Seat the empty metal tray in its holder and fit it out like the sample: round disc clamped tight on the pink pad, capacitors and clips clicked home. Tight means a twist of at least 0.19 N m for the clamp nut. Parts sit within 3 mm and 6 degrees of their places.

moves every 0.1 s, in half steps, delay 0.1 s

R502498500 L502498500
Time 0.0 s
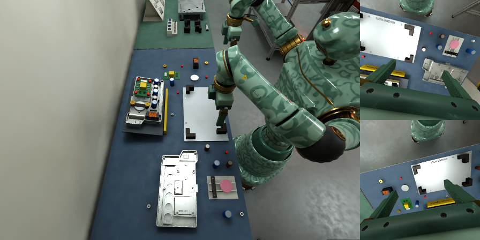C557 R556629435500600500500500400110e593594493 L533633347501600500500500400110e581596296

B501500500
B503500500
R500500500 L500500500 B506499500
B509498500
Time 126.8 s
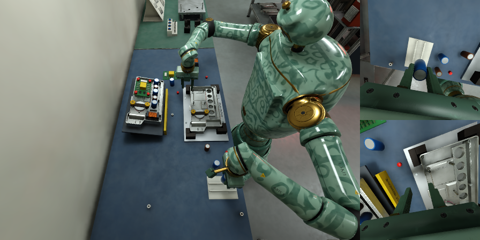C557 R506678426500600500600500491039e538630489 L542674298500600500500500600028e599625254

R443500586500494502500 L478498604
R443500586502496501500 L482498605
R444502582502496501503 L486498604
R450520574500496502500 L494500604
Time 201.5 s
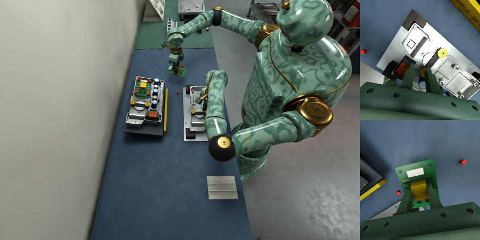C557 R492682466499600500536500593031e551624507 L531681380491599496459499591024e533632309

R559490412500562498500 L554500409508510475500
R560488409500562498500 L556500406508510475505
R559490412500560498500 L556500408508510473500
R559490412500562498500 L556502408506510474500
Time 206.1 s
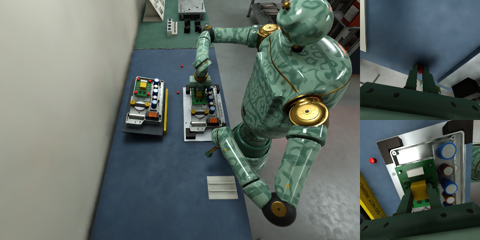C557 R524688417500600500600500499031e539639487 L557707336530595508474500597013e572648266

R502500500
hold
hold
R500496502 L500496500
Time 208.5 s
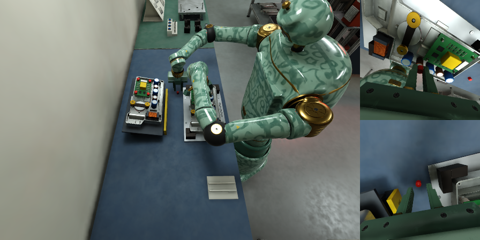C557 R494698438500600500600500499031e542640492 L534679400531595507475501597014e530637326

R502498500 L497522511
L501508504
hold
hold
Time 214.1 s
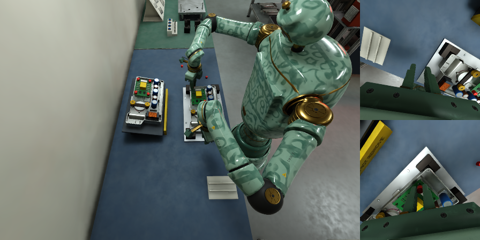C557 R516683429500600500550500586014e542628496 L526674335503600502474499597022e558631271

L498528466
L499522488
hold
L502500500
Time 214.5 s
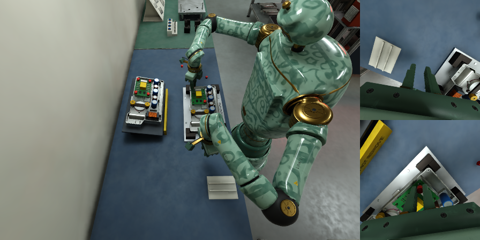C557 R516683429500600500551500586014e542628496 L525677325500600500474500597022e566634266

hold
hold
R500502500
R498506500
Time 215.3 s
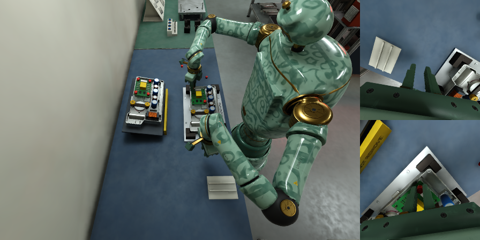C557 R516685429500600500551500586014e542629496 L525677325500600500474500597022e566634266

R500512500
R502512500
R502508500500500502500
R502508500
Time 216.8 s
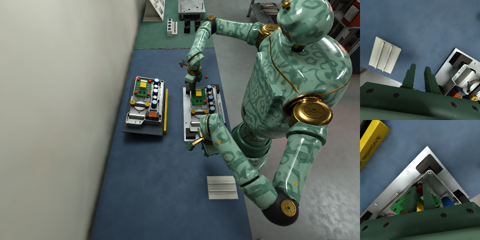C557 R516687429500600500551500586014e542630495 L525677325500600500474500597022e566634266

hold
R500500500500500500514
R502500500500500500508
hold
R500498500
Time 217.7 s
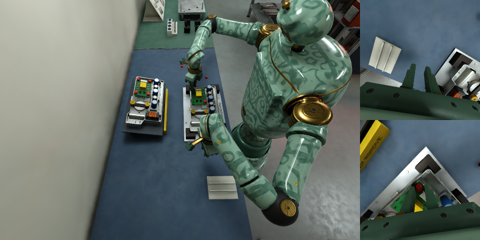C557 R516684430499600500551500586022e542629496 L525677325500600500474500597022e566634266

R547484577500500500504
R555494590
R557498591
R557500591
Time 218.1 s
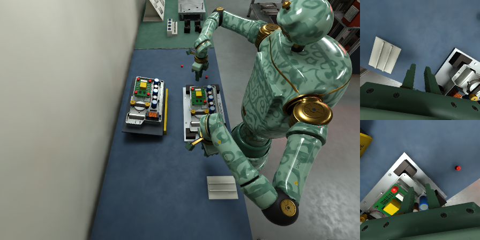C557 R526681447499600500551501586026e554626510 L525677325500600500474500597022e566634266

R557500593500498498505
R557504593
R554516586
R540548562
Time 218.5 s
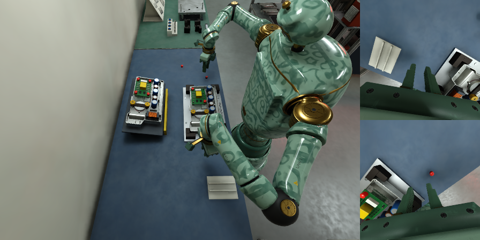C557 R539682466499600499550501587031e577625525 L525677325500600500474500597022e566634266

R523574536
R512572516
R505554505
R502528500
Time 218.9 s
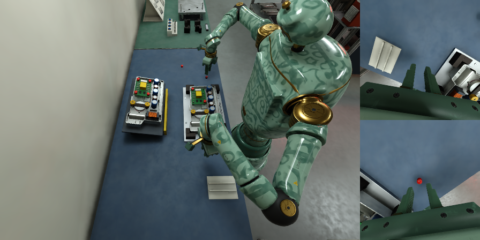C557 R543695473500600500550500587031e588628528 L525677325500600500474500597022e566634266

hold
hold
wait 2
R497516503
R495532503
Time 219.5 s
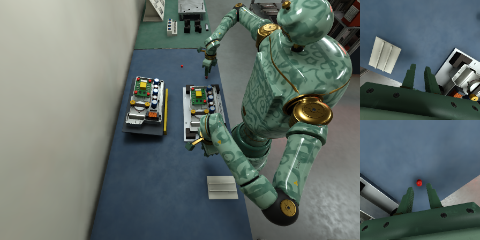C557 R543698473500600500550500587031e588629528 L525677325500600500474500597022e566634266

R496534501
R500526500500500500494
R502518500
R500508500
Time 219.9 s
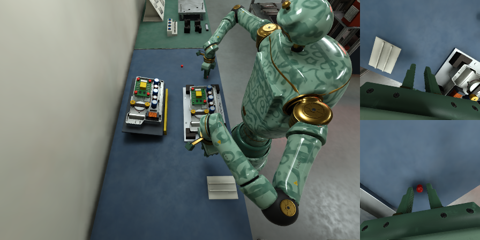C557 R542705474500600500550500587029e586631528 L525677325500600500474500597022e566634266

R500502500
hold
R500500500500500500482
hold
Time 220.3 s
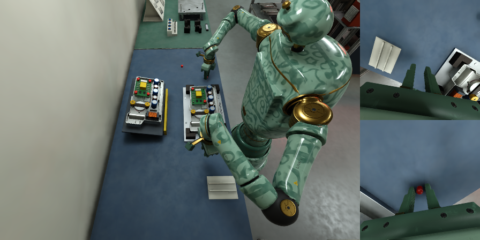C557 R542706474500600500550500587025e586631527 L525677325500600500474500597022e566634266

hold
hold
R502496500
R501480498
R498460492
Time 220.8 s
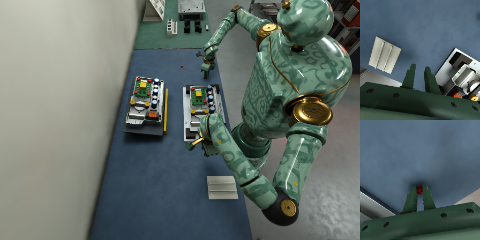C557 R542706474500600500550500587014e586631527 L525677325500600500474500597022e566634266

R492448477500494500500
R488444458500486500500e457486486
R481450437500478500500
R476458419500472500500
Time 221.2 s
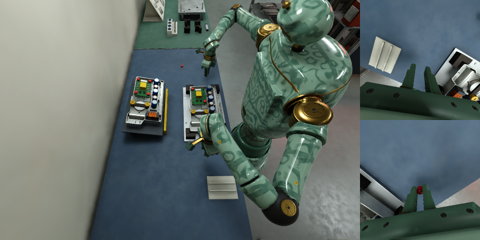C557 R541696469500600500546500589014e582629526 L525677325500600500474500597022e566634266

R479464413500470500500
R478464411500470500500
R480462410500470500500
R483464412498470499500
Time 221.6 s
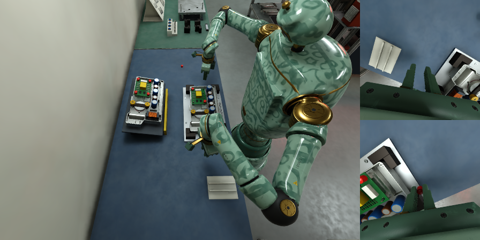C557 R536687450500600501525499597014e562628517 L525677325500600500474500597022e565634266

R487468419498470500500
R489476431498472500500
R493498452500484500500
R496520474
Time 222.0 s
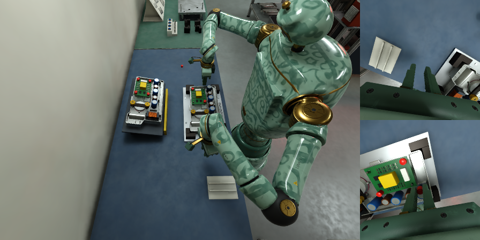C557 R532680432500600500502500600014e547625503 L525677325500600500474500597022e565634266

R500518490498498500500
hold
R500500500
hold
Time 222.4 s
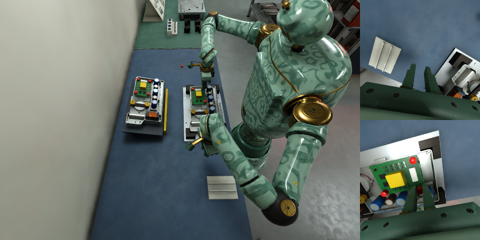C557 R532683429500600500500500600014e545626500 L525677325500600500474500597022e565634266

hold
R500502500
R498506500
R498508500
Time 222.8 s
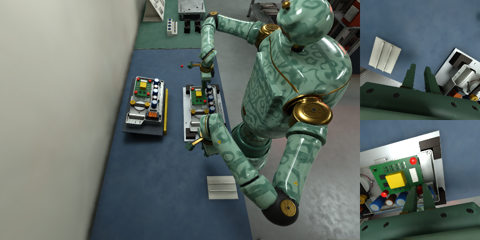C557 R531684429500600500500500600014e545627499 L525677325500600500474500597022e566634266

R500510500
R502510500
R502510500
R502510500
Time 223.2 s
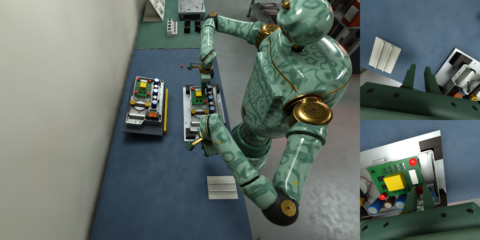C557 R531686429500600500500500600014e545628499 L525677325500600500474500597022e566634266

R500510500
R500510500
R500510500
R500510502
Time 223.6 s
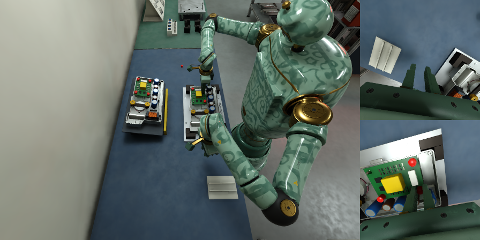C557 R531688429500600500500500600014e545629499 L525677325500600500474500597022e566634266

R500512500
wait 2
R500506500
R500502500
hold
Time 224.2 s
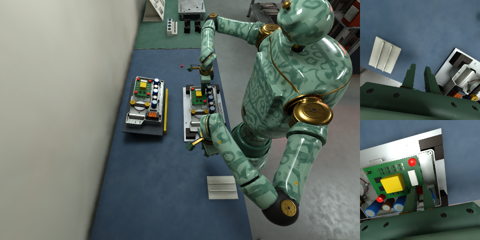C557 R531688429500600500500500600014e545629499 L525678325500600500474500597022e565634266

hold
R500500500
L500500500
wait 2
R500500500500500500515
R500500500500500500508
R500498500
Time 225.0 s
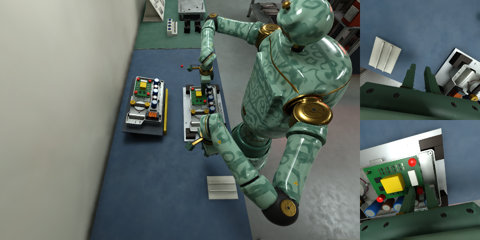C557 R531688429500600500500500600023e545629499 L525677325500600500474500597022e565634266

R500482502
R498462507
R487454532
R476458561500502500503
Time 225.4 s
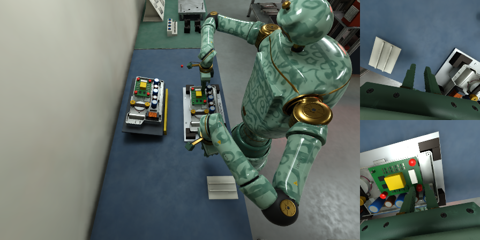C557 R530683430500600500500500600022e545627500 L525678325500600500474500597022e565634266

R466474582
R463490593500500500504
R462498598
R460500598502500501505
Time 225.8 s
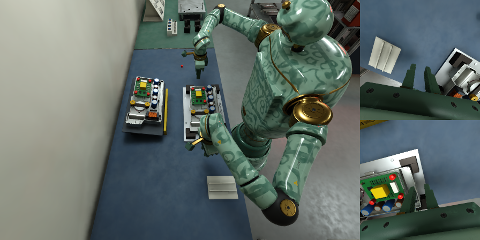C557 R523678449500600499500501600022e555623511 L525678325500600500474500597022e566634266

R460500598
R462500598
R462500598
R460498598500500502503
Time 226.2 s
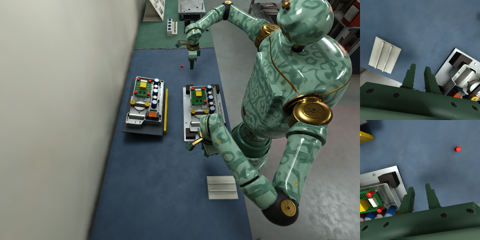C557 R515678470500600500500500600027e566622519 L525678325500600500474500597022e566634266

R460498598
R460500598
R461510594
R464524589
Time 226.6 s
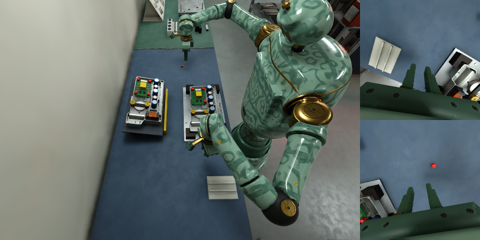C557 R507678489500600499500501600030e571622522 L525677325500600500474500597022e566634266

R475552566
R488578534
R497580511
R498564500502500501500
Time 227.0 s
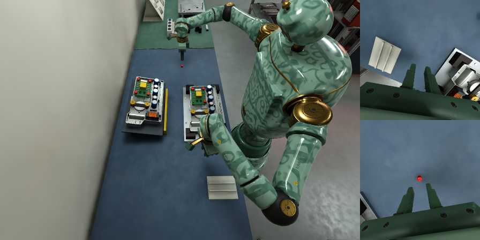C557 R501691504500600499500501600030e570625522 L525678325500600500474500597022e566634266

R500538498
R501514498
hold
hold
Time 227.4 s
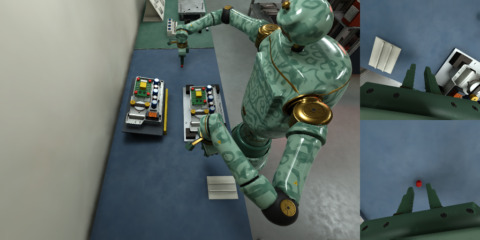C557 R501698503500600500500500600030e569629521 L525678325500600500474500597022e565634266

hold
R500500500
R500504500
R500518498
R497532497
R498532499e490506494
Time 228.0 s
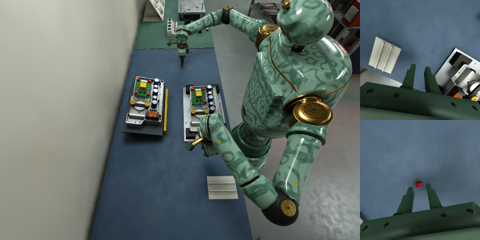C557 R501700503500600500500500600030e569629521 L525677325500600500474500597022e565634266

R500524498500500500495
R502514500
R502508500
hold
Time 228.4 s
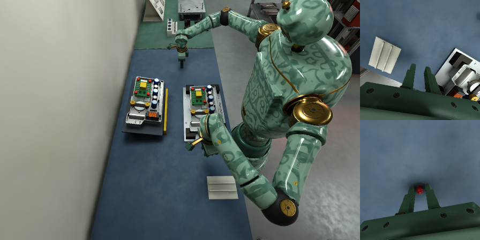C557 R501706503500600500500500600025e567631520 L525678325500600500474500597022e565634266

hold
R500498500500500500482
hold
hold
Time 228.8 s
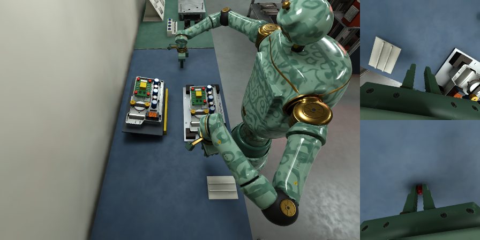C557 R500706503500600500500500600013e567631520 L525678325500600500474500597022e565634266

R502486501
R502464500
R501438496
R502420491
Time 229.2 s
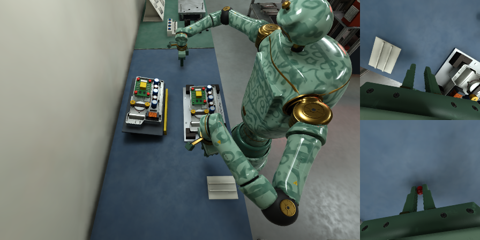C557 R501701503500600500500500600013e568630520 L525678325500600500474500597022e565634266

R505420470
R509432442
R511456419
R514478404
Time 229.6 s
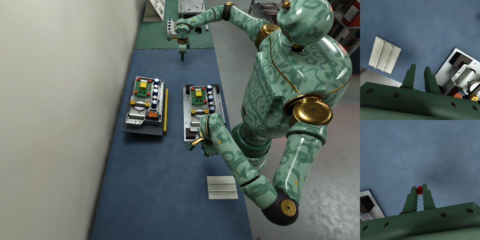C557 R502685494499600500500500600013e569624521 L525677325500600500474500597022e565634266

R515490400
R517492401
R517492401
R517492399
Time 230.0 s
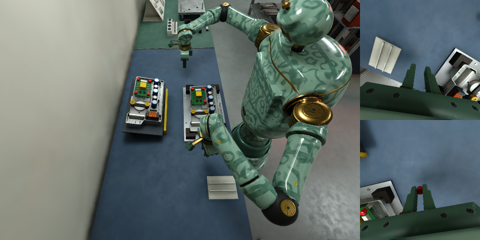C557 R505683472500600501500499600013e563623517 L525678325500600500474500597022e565634266

R517492399e457496465
R517492399e453494458
R515492402
R515492402
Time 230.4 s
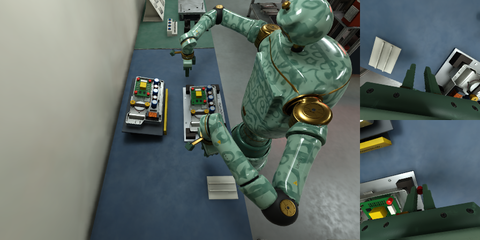C557 R508681450500600501500499600013e553623509 L525678325500600500474500597022e565634266

R515494402
R517494401
R517492401
R517492401
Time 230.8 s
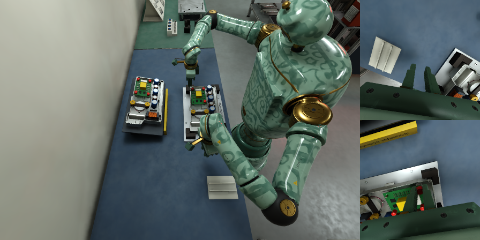C557 R512680429500600501500499600013e542623496 L525678325500600500474500597022e565634266

R516494404
R515496408
R512508431
R507526461
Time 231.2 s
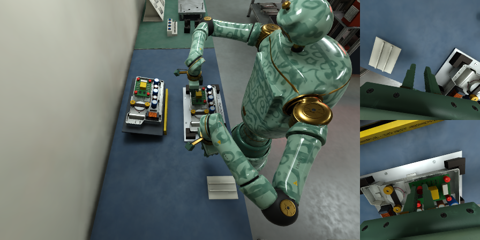C557 R514679410500600501500499600013e534624479 L525678325500600500474500597022e565634266

R504526485
hold
hold
hold
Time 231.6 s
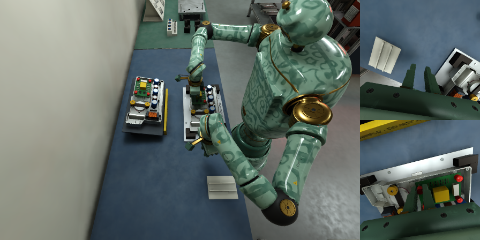C557 R515683405500600500500500600013e532627474 L525678325500600500474500597022e565634266

R500502500
R500504500
R500508500
R502510500
R502510500
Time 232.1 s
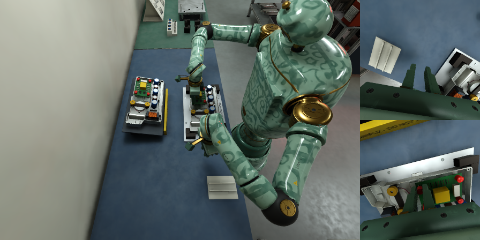C557 R515684405500600500500500600013e532627474 L525678325500600500474500597022e565634266

R502510500
R500510500
R500510502
R500510502
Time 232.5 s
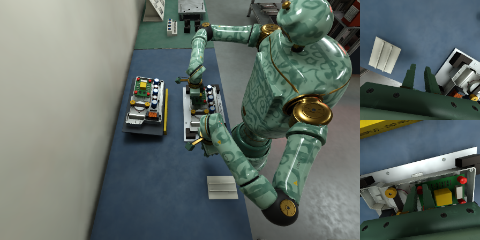C557 R515687405500600500500500600013e532629474 L525678325500600500474500597022e565634266

R500510500
R500510500
R500510500
R500512500
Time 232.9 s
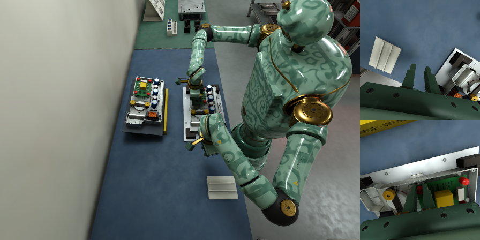C557 R515688405500600500500500600013e532630474 L525677325500600500474500597022e565634266

hold
R500508500
R500504500
R500500500
hold
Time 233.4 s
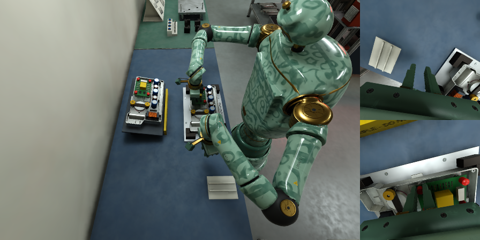C557 R515688405500600500500500600013e532630474 L525678325500600500474500597022e565634266

hold
R500500500500500500514
R500500500500500500508
hold
hold
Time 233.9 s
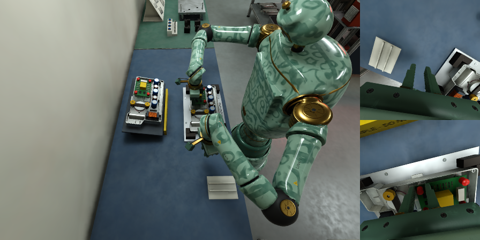C557 R515689405500600500500500600021e532630474 L525678325500600500474500597022e565634266

R500490502
R501470506
R501452520500500500509
R501442545
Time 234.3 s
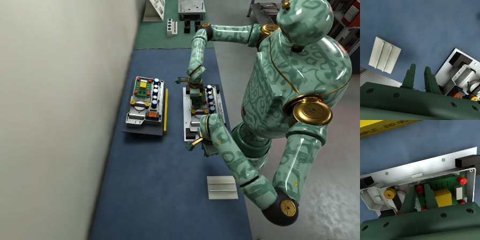C557 R515686405500600500500500600021e532628475 L525678325500600500474500597022e565634266

R499440566500500498510
R500440576
R500442578500500500509
R501444580
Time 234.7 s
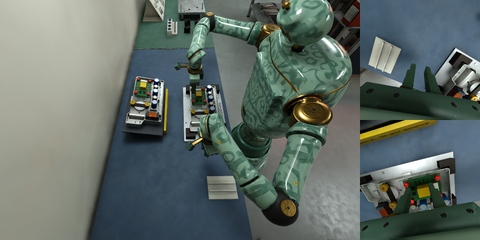C557 R515675416500600500500500600040e537620487 L525678325500600500474500597022e566634266

R501444580500500500509
R499442581
R499442581501500498510
R500446578
